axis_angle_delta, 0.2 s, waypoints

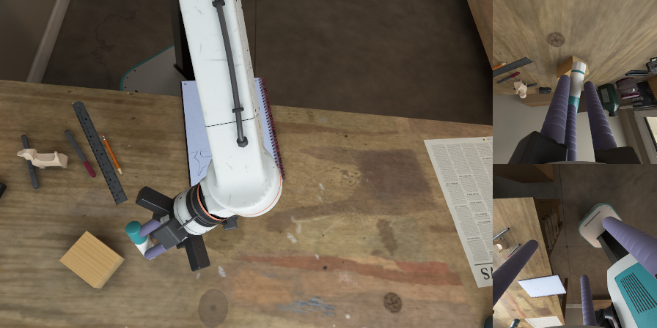R 433 41 1178, 0 0 -100, 0 -100 0, 116. L 571 682 1022, 56 -28 -78, 41 91 -3, 28. Camera 569 823 1591, -36 -21 -91, -72 68 13

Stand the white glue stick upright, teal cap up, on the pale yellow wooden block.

right position: 0.0 0.0 0.0
left position: 7.8 -4.5 -0.7; rotation: -0.98 0.18 0.05 16.9; gripper: 0.0
